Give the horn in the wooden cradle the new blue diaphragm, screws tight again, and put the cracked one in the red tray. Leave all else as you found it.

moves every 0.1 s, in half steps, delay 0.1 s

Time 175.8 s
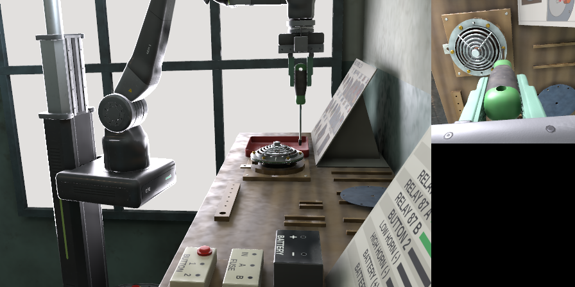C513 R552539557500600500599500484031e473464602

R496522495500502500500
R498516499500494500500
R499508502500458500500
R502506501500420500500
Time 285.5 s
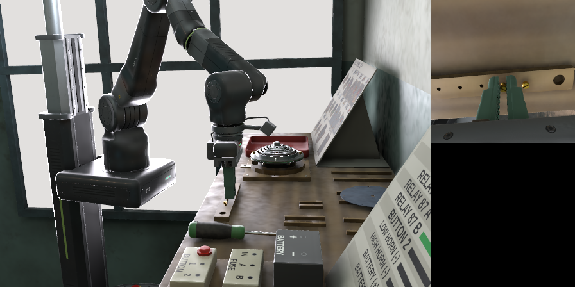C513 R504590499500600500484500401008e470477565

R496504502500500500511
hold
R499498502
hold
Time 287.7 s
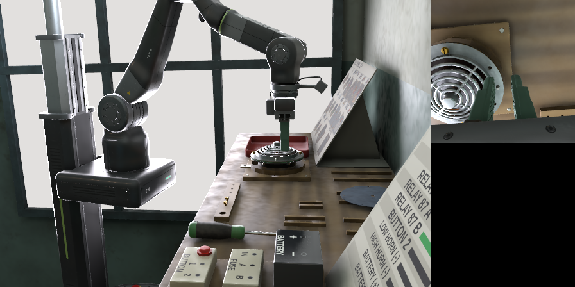C513 R544574546500600500484500401019e480469594

R557504566
R543506550
R523508526
R507508507
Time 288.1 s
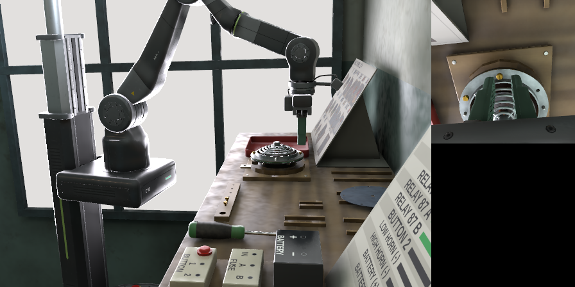C513 R554576557499600500483499402019e485471598

R500506500
hold
hold
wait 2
R497498501
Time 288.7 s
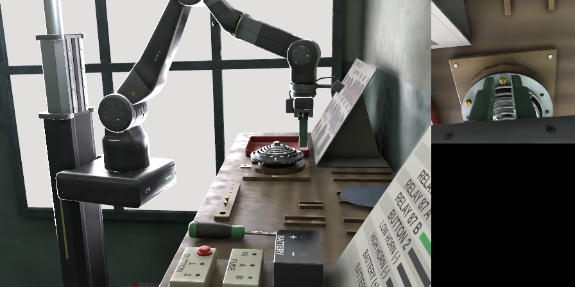C513 R554577557500600500483500401019e485472598

hold
R497498498
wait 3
R498512503
R495524504
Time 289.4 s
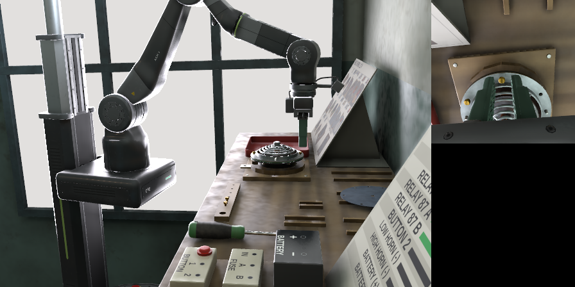C513 R554577557500600500483500401019e486472598

R495524504
R496516502498500499481
R499508502
hold
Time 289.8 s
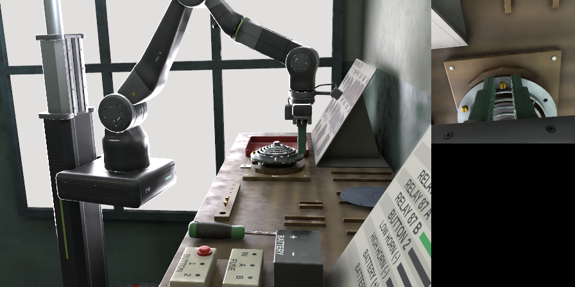C513 R553582557500600499483499402017e487473598

hold
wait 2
R497494501
R496490502
R496486502
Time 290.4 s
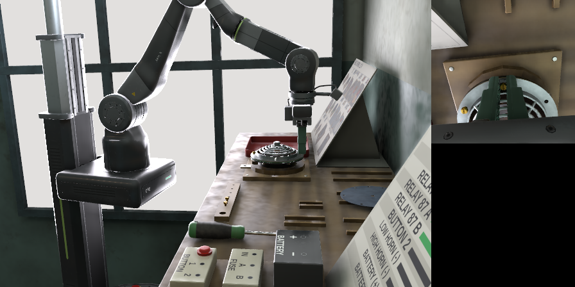C513 R553581557500600499483499401008e486472598

R499484502
R499488502
hold
hold
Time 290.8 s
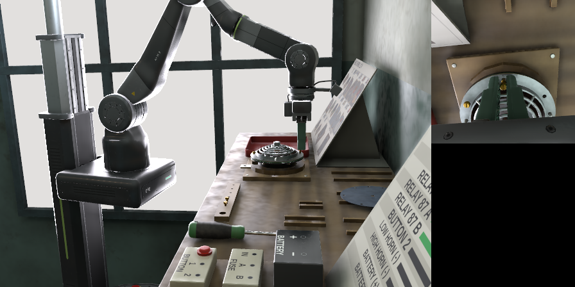C513 R553579557500600499483499402008e485472598

R498480499
R493462495
R467466470
R442480440
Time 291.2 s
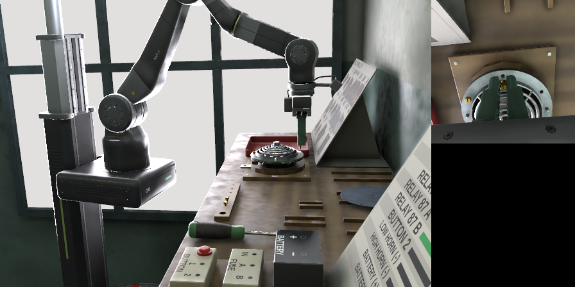C513 R552574556500600499483499401008e482470598

R425492422
R419500417500498500500
R418508414
R419518413
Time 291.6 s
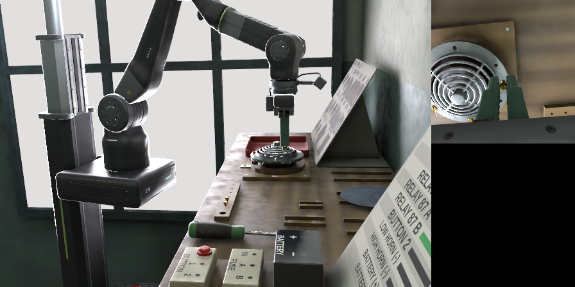C513 R536573539501600500484500401008e474467590

R419526413
R417530416
R415532419
R418532421
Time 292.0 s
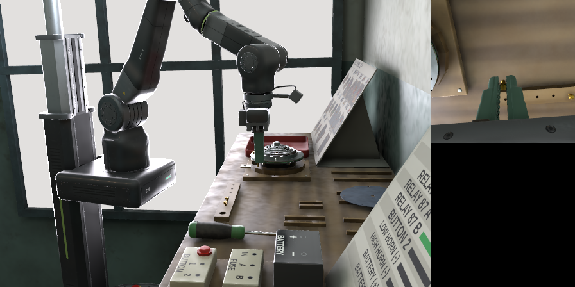C513 R518579519501600500484500401008e470469579

R433528434
R451522451
R473516476
R493510495
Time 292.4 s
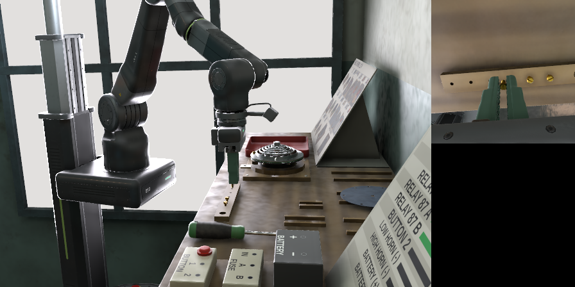C513 R505586506500600500484500401008e468472571

R501504503
R501500503
hold
hold
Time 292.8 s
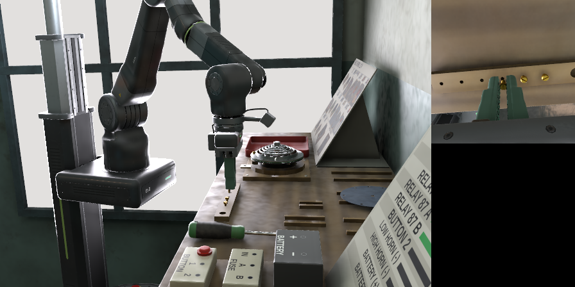C513 R505587506500600499484499401008e468473571

hold
hold
R501498503
hold
R499498504
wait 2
R498500503
R497502505
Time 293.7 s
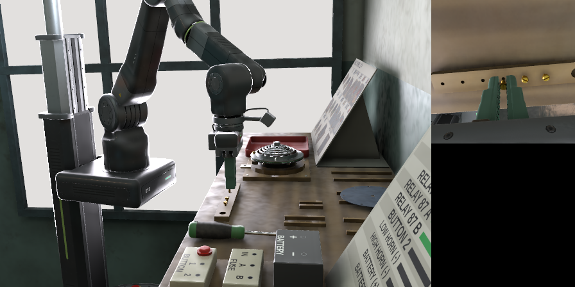C513 R505587506500600499484499401008e468473571

R496504502
R497506501
R499506502
hold
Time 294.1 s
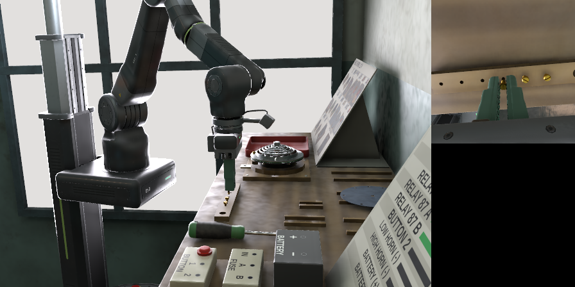C513 R504588506500600499484499401008e469473570

R498502503
R498502503
hold
R501500503
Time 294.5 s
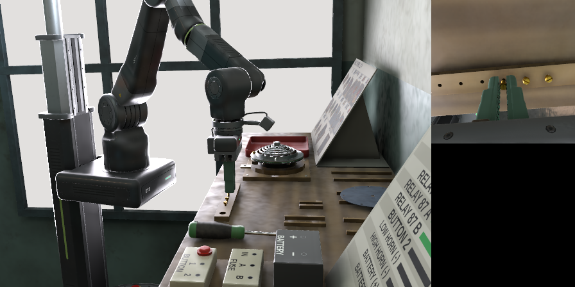C513 R504589506500600499484499401008e469473570

hold
R499500502
R499500502
hold
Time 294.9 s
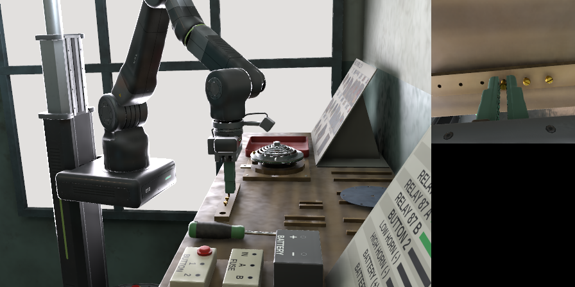C513 R504590506500600499484499401008e469473570

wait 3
R501502503
R501504503500498500514
R499502502500498500511
R499500502500500500500
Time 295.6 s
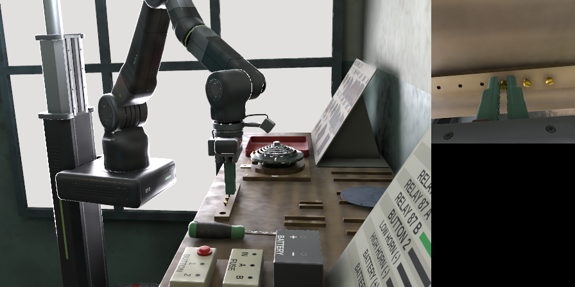C513 R505590506500600500484500401011e470474570

hold
hold
hold
R499486504
R502472508500498500500
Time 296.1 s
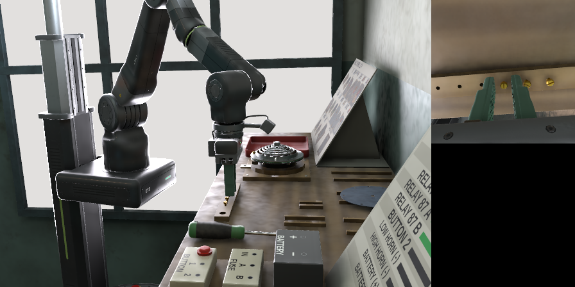C513 R504590506500600500484500401019e469473570

R517456531500486500500
R536446557500470500500
R551448577500464500500
R558458589500462500500
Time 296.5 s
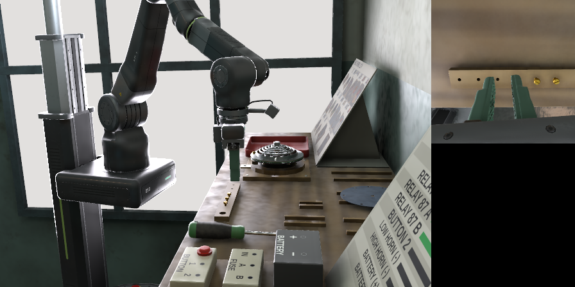C513 R510580515500600499499499400019e468468580

R560468595500460500500
R561474598500458500500
R561478598500458500500
R559478597501458498500
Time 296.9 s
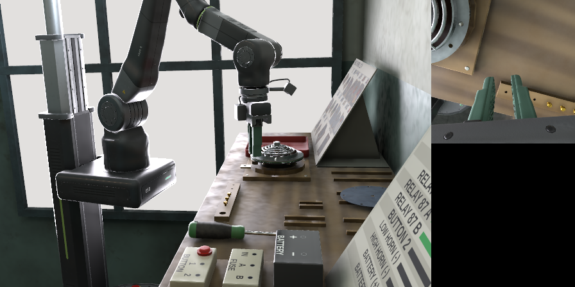C513 R524574536500600499530499405019e469464592

R558484599503458499500
R560492600502458501500
R564502598500456500500
R560512593501458498500
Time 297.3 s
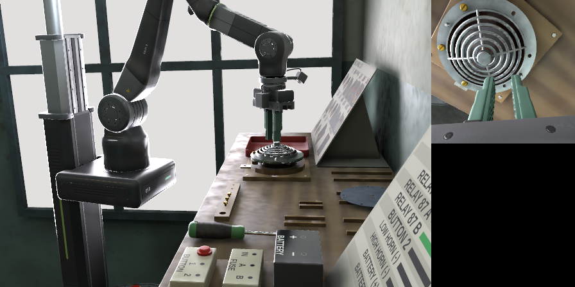C513 R537571557500600499560500420019e473464602

R550520579501466498500
R537524559501476498500
R517520531501488498500
R503512507
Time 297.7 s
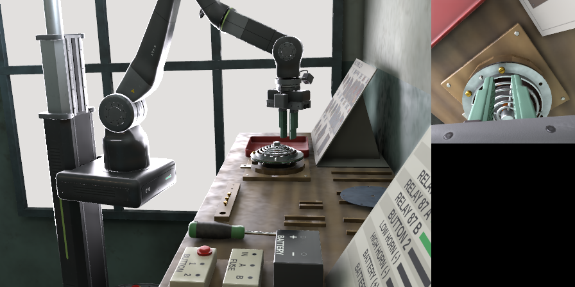C513 R548576573500600499577500436019e478466606

R498506499
hold
hold
R497498501500500500500
